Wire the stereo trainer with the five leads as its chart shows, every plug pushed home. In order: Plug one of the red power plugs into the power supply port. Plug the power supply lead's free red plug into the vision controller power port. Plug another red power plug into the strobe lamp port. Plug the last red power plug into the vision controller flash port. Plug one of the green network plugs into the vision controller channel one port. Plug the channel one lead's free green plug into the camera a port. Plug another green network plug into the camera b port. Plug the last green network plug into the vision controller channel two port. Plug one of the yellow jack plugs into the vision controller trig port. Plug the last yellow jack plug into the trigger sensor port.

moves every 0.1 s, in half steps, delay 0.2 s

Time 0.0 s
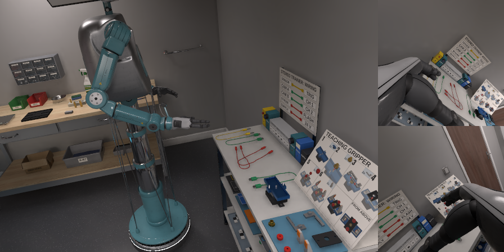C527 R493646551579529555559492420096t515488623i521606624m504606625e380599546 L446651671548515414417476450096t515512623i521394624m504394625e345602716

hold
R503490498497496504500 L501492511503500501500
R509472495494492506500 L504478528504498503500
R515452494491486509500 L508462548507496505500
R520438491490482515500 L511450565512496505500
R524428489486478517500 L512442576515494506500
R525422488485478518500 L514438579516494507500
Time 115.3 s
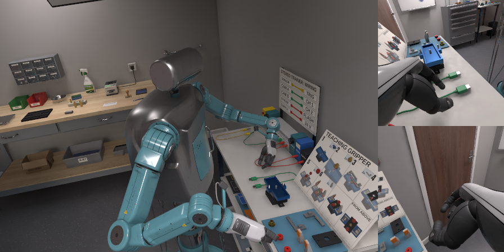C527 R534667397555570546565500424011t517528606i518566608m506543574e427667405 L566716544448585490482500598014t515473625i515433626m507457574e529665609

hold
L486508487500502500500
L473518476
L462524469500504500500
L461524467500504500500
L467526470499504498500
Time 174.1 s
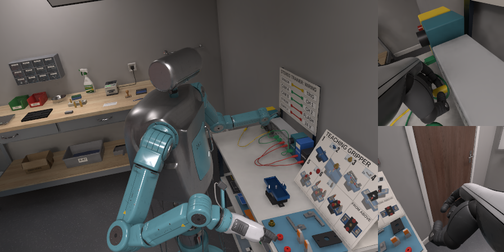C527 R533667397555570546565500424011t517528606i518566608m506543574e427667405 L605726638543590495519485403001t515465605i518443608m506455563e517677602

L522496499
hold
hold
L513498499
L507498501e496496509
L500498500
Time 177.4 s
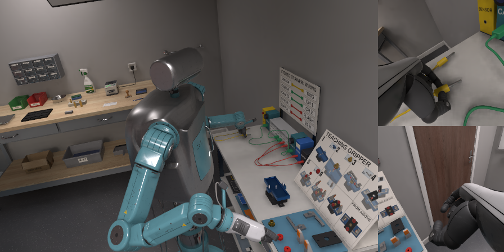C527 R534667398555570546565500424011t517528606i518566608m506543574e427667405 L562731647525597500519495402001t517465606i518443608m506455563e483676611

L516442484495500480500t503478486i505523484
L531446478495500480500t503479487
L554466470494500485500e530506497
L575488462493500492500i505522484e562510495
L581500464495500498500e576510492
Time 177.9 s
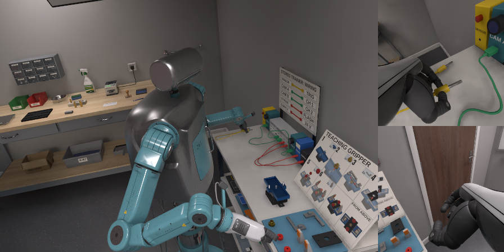C527 R534667398555570546565500424011t517528606i518566608m506543574e427667405 L566720644537593498518490402001t517465606i519443609m506455563e480677610

L575508470496500500500e572508490
L561516482497500499500e560504489
L549524493e547502490
L539526501
L530524504
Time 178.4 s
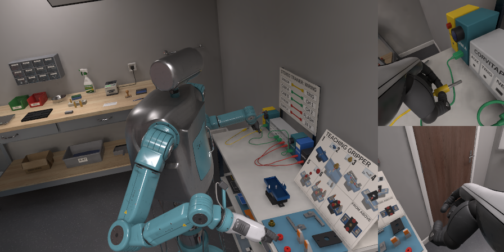C527 R534667398555570546565500424011t517528606i518566608m506543574e427667405 L586721635540591494518485403001t516465606i518443608m506455563e499679607

L515514503
Lt504480488i505522485
L500500500
hold
hold
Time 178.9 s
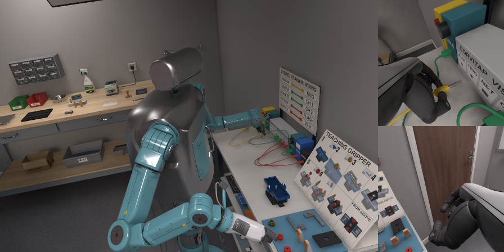C527 R534667398555570546565500424011t517528606i518566608m506543574e427667405 L592725636541591494518485403002t517465606i518443609m506455563e503679606

L510500501499500498500
L518500504
L523500503
L520500503501498497500
L515500503
L513500502
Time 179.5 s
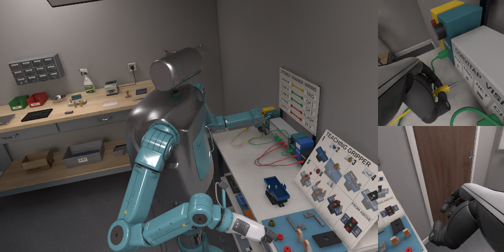C527 R534667398555570546565500424011t517528606i518566608m506543574e427667405 L595725636541591493518485403002t517465606i518443609m506455563e507678606

L511500503
L510500501
L510500501
L508500502
hold
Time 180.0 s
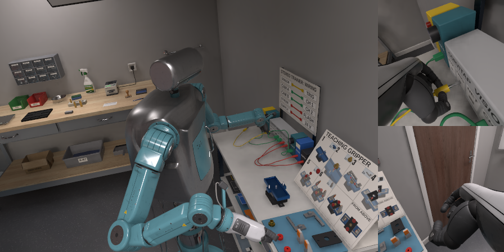C527 R534667398555570546565500424011t517528606i518566608m506543574e427667405 L598725637542590494518485403002t517465606i518443609m506455563e510678605

hold
hold
L512500500t504476485i506524482
L523498501t504475484i506525481
L529498502
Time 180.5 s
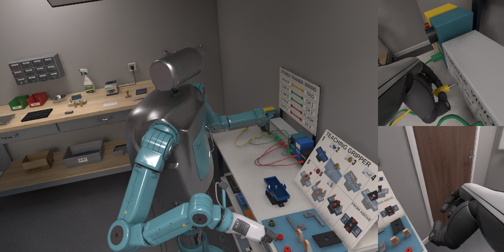C527 R534667398555570546565500424011t517528606i518566608m506543574e427667405 L599725637542590494518485403002t517465606i518443609m506455563e511678605

L531498501
L530498500t506476484
L532498500
L531500501500502500500
L522498499
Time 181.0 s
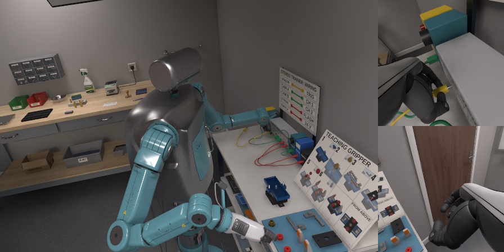C527 R533667398555570546565500424011t517528606i518566608m506543574e427667405 L604725638542591494519485403001t515465605i518443608m506455563e517676604

L521498500
hold
hold
L512498498
L505500497
L499500498
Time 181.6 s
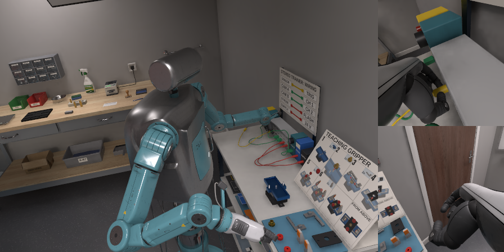C527 R533667397555570546565500424011t517528606i518566608m506543574e427667405 L605725638541591494519485403001t514465605i518443608m506455563e518676603

L494500497
L494500497
hold
hold
L499500498
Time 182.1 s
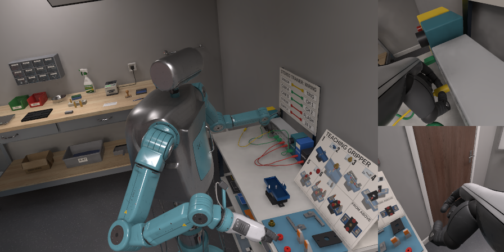C527 R534667398555570546565500424011t517528606i518566608m506543574e427667405 L604725638542590494518485403001t517465606i518443609m506455563e516676604

L502502499t503481488i505520486
L502502499t501493497i502508497
Lt500501500i500500501
Lt500502500i500499500
Lt500502500i499499499
L502502499t500503500i499499499
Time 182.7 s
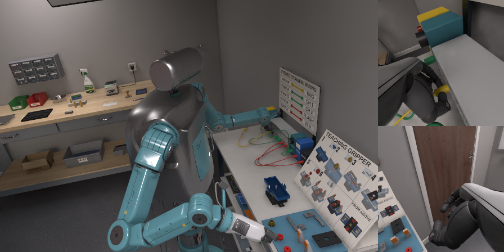C527 R534667397555570546565500424011t517528606i518566608m506543574e427667405 L604725638542591494518485403003t516466606i519441610m506455563e516676604

Lt500506500i499494499m500501502
Lt500508501i499492498m500501505
Lt501504500m500502507
Lt501500500i500498499m500501507
L498498501i500501500m500500506
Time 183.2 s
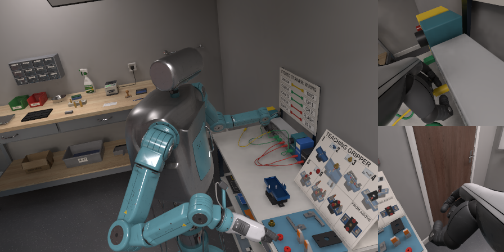C527 R534667398555570546565500424011t517528606i518566608m506543574e427667405 L605725637542591494518485403014t516474606i517434608m506456566e517676604

L486486499e482498512
L470472496m500500503
L459464496500498500500
L455466498500494500500
L456476507503484501500
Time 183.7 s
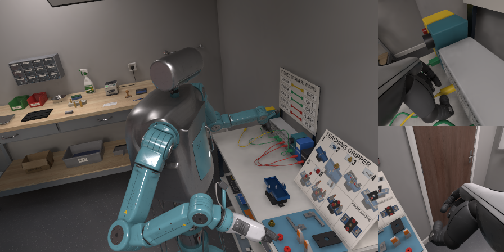C527 R534667398555570546565500424011t517528606i518566608m506543574e427667405 L599720637542591494519485403012t517472606i517434607m506457574e511677606

L456488515507476501500
L457498522507470501500
L459504525507466501500
L461508524507464501500
L461508524509464500500
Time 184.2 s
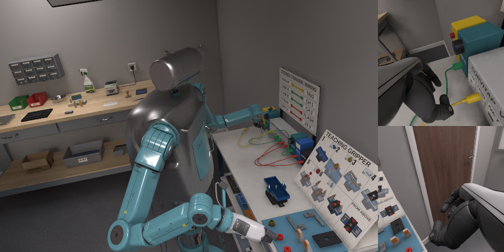C527 R534667398555570546565500424011t517528606i518566608m506543574e427667405 L588717642542590508539489409012t517472606i517434607m506457574e505679605

L462506526509464500500e500504496
L462506526509466500500
L462506526510466501500
L461508524507464501500
L464506525507466501500
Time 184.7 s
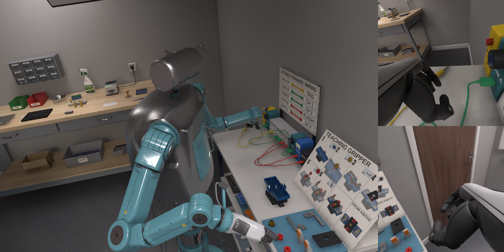C527 R534667398555570546565500424011t517528606i518566608m506543574e427667405 L578719649538589526564495423012t517472606i517434607m506457574e505680603

L465506524507468501500
L469506522507472501500
L475504516506476499500
L487502510503486501500
hold
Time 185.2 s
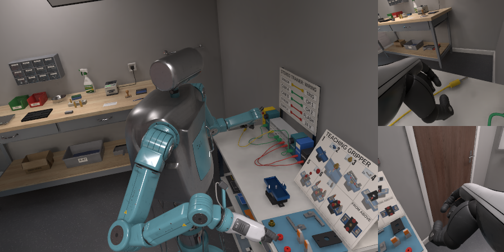C527 R534667398555570546565500424011t517528606i518566608m506543574e427667405 L568721656528586542584499446012t517472606i517434607m506457574e507681601

L500500500
hold
hold
L498510517
L497518536502502499500
L498524549
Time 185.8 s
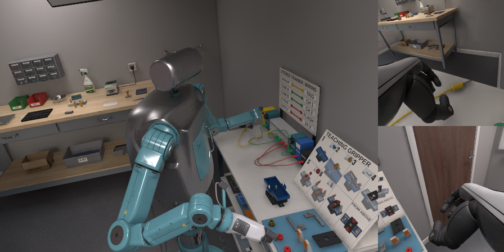C527 R534667397555570546565500424011t517528606i518566608m506543574e427667405 L568721657526587543585500448012t517472606i517434607m506457574e508681601

L498526549500504500500
L497526540
L499528528
L499528514
L500528504
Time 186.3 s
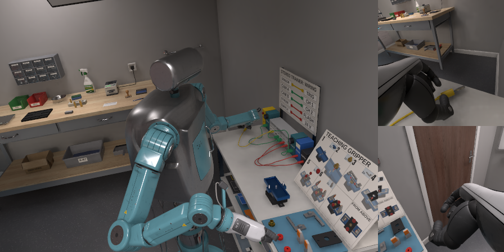C527 R534667398555570546565500424011t517528606i518566608m506543574e427667405 L567728668527586542584500446012t517472606i517434607m506457574e510678604

L500524500
L500516500
L500508500
hold
L500502500
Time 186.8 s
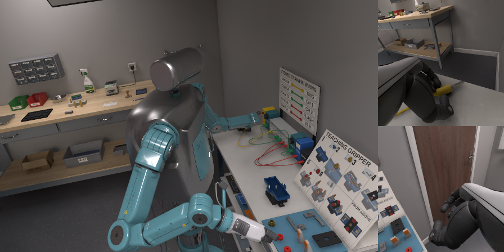C527 R534667398555570546565500424011t517528606i518566608m506543574e427667405 L567733669527586542584500446012t517472606i517434607m506457574e512678604

Lt500498500i500503500
Lt500496500i500505500
hold
Lt500496500i500505500
Li500505500
hold
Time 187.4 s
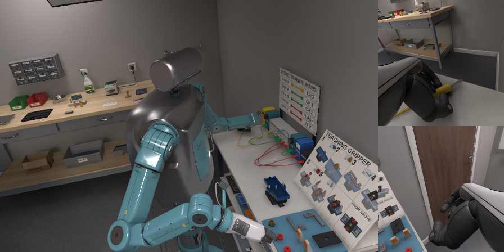C527 R534667397555570546565500424011t517528606i518566608m506543574e427667405 L567733669527586542584500446006t518468606i518439608m506457574e512678604

Lt500501500i500501500
Lt501497498i501504497m500500498
Lt501493496i502507495m500500497
Lt501491496i502509495m500500497
Lt500494498i501507498m500500497
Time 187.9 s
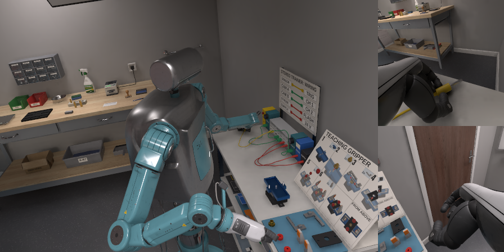C527 R534667398555570546565500424011t517528606i518566608m506543574e427667405 L567734669527586542584500446004t518468606i518441607m507457573e512678604

Lm500500497
Lt500497499i500504499m500500497
Lm500500497
Lm500500497
Lt500496498i501505497m500500497
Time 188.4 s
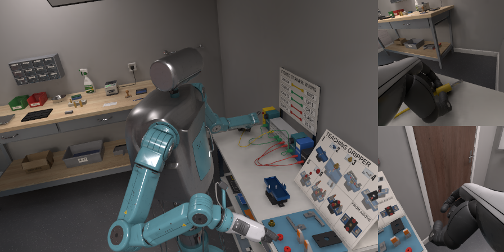C527 R534667397555570546565500424011t517528606i518566608m506543574e427667405 L567733669527586542584500446002t518466606i518442608m507457569e512678604

L500490500t501492496i502509495m500500497e493496508
L500470500t502486493i503514492m500499498
L503456501500506500500t501490495i502511494m500499498
L506460503498514501500t501493497i502508496
L510472506496524500500m500499498
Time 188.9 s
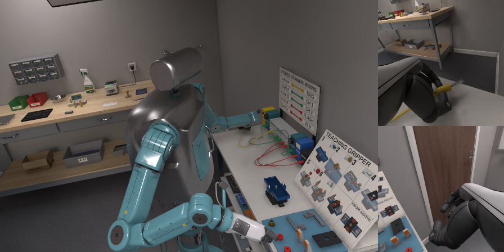C527 R534667398555570546565500424011t517528606i518566608m506543574e427667405 L567729669528586542584500445002t518466605i518442607m507456564e511678605

L514486508493530499500m500499499
L516494507493534499500
L516496507491536500500
L516496507491536500500
L518496508490536499500
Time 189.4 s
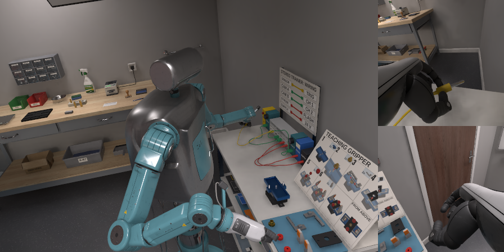C527 R534667398555570546565500424011t517528606i518566608m506543574e427667405 L571724670537589528565496424003t518466606i520442608m507455563e503677610

L518496508492536498500
L517496509493536499500t501491496i500510495e479482528
L517496509493536499500t501493496i500509495
L517496509491534500500t501490495i501510494
L519500510493530499500t501491495
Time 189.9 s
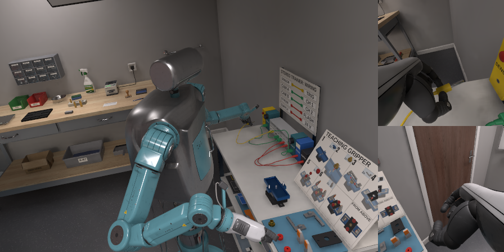C527 R534667398555570546565500424011t517528606i518566608m506543574e427667405 L576723671543590508537490408003t518466606i518442608m507455563e497673616

L525504509493526499500t501493496i502508495
L529508507496518500500
L531510506t502491496i502510494
L525510504500502500500t501493497i501509496
Li501509495
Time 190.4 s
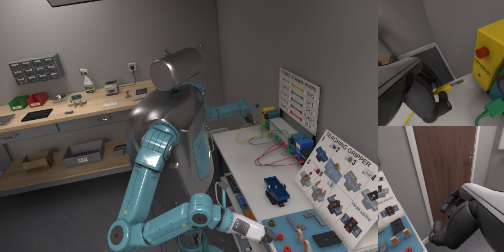C527 R534667398555570546565500424011t517528606i518566608m506543574e427667405 L582725673543590495519485403003t518466605i519442607m507455563e499669619

L503500501
hold
hold
L510502501
L518502504500502500500
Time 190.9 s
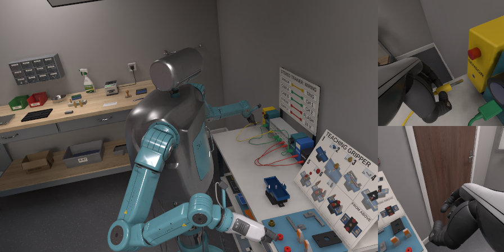C527 R534667398555570546565500424011t517528606i518566608m506543574e427667405 L585725673543590495519485403003t518466606i519442608m507455563e503669619

L521500504
L520500503499502498500
L515500503
L513500502
L510502501
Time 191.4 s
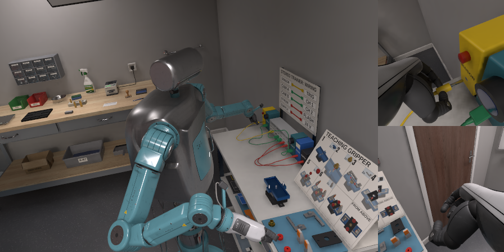C527 R534667398555570546565500424011t517528606i518566608m506543574e427667405 L589726674544590494517485403003t518466606i519442608m507455563e507668619

L510500501
L513498502t501492496
L514498501t502490495i502512493
Lt503488494i503513492
L512498500t503486493i503515491
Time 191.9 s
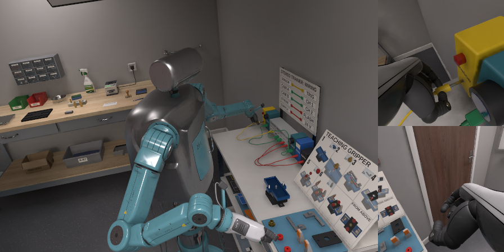C527 R533667398555570546565500424011t517528606i518566608m506543574e427667405 L591726674543590494518485403002t517465605i519442607m507455563e510667618

Lt504484492i504516490
Lt504482490i504518488
hold
L508498498t504483491
L501498497
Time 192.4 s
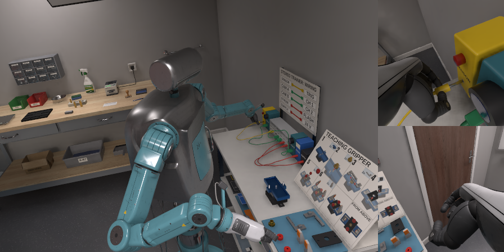C527 R533667398555570546565500424011t517528606i518566608m506543574e427667405 L591726674543590494518485403002t517465605i518442607m507455563e511667618

L491498496
L484498495
L480500497t503484492i503517490
L485500497t502488494i502513492m500500499
L492500498t502492497i502510495
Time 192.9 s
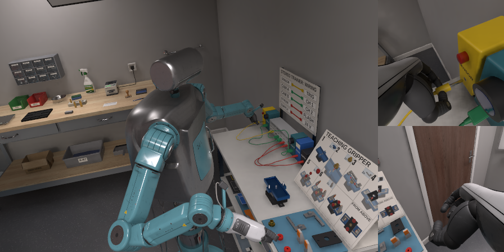C527 R534667397555570546565500424011t517528606i518566608m506543574e427667405 L589726674544590494517485403002t518465605i519442607m507455563e508668619

Lt502494497i500509495
Lt502493497
hold
hold
L507498501502506499500
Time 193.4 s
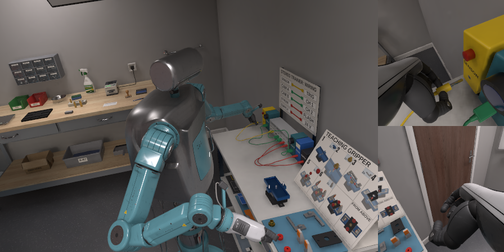C527 R534667398555570546565500424011t517528606i518566608m506543574e427667405 L587726673544590494517485403003t519466606i518442607m507455562e505669619

L513496502502512499500
L515496503502510499500
L514498504
L513500502499502498500
L513500502
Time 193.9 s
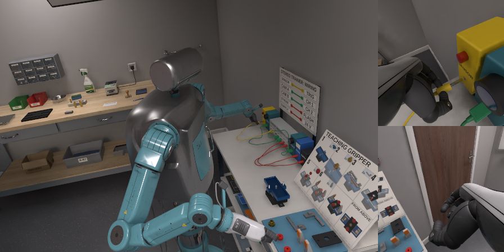C527 R534667398555570546565500424011t517528606i518566608m506543574e427667405 L589725674544590492511486402003t519466606i518442607m507455562e506668619

L512500500
L510500501
hold
hold
L500500500
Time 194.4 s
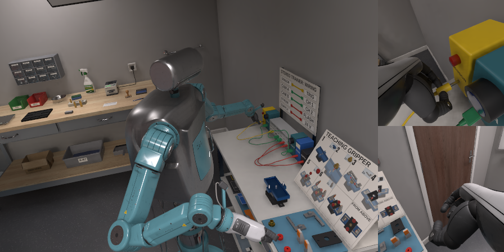C527 R534667398555570546565500424011t517528606i518566608m506543574e427667405 L592725674544589491511485402003t519466606i518442607m507455562e509667619

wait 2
L512500500t500491495i502510494m500500501
L522500502t500490495
L529498502t501489495i502512493
L531498501t502486493i503514491
L529496502t503484491i504516489
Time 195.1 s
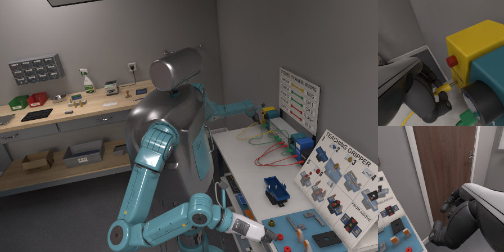C527 R533667398555570546565500424011t517528606i518566608m506543574e427667405 L594725674544589491511485402003t518466605i518442607m507455562e512666619

L531494501t504482490i504518488
L530496500t504480489i505520486
L525494500t504478487i505522484
Lt504478486
hold
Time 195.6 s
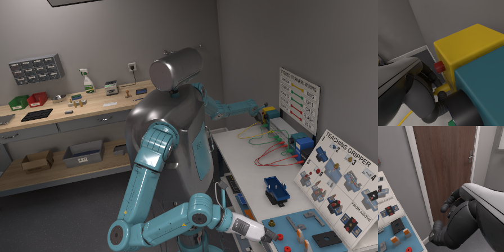C527 R533667398555570546565500424011t517528606i518566608m506543574e427667405 L598726675544589491512485402002t517465605i518442607m507455563e518664618

hold
L511494499
L504494500
L497496499
L493496499e484498509
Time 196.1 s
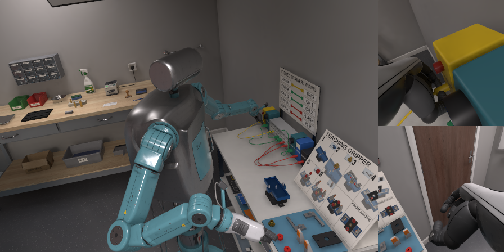C527 R533667398555570546565500424011t517528606i518566608m506543574e427667405 L598726675544589492512485402001t517464605i518442607m507455563e518664617

L495496498
hold
hold
L500498500
L503498501t501483490i504518488
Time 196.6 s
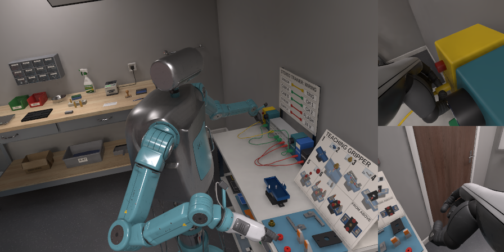C527 R534667398555570546565500424011t517528606i518566608m506543574e427667405 L598725675545589491511485402001t519464605i518442607m507455563e516665619

Lt500494497i501507497
Lt500501500i500500501
Li500499500
Lt501502499i500499499
Lt501502500i500498499
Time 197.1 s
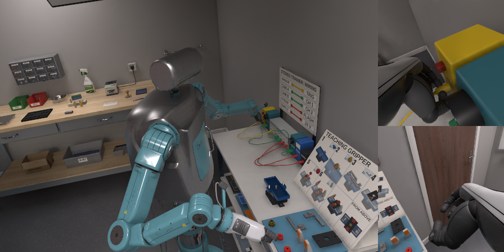C527 R534667398555570546565500424011t517528606i518566608m506543574e427667405 L598725675544589491511485402004t518466606i518440609m507455563e517664618

Lt500506500i499495499m500501502
Lt499507502i499494500m500501505
Lt499504501m500500506
Li500498500m500500506
L497498499m500500506
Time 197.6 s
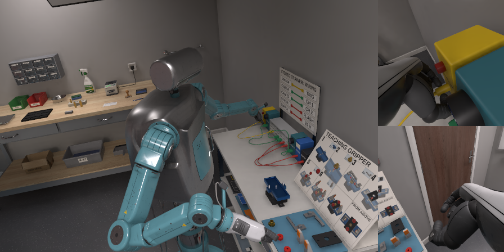C527 R534667398555570546565500424011t517528606i518566608m506543574e427667405 L598725675545589491511485402013t518473607i517434608m507456567e517664618

L485484497i500501500m500501505
L467470493
L457460492500502500500m500500502
L451458491500506500500
L442456491500514500500
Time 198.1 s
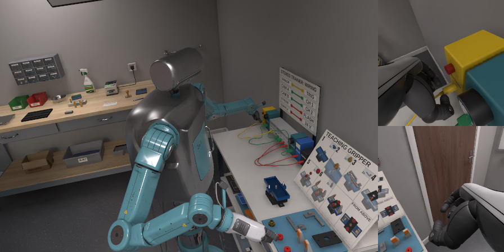C527 R534667398555570546565500424011t517528606i518566608m506543574e427667405 L593721674544589492511485402012t518472606i517434608m507457573e511665620

L430456489498524501500
L418454489498534501500
L414452489500538500500
L411450488500540500500
L414452489498538501500t499502500i499497500e403462506
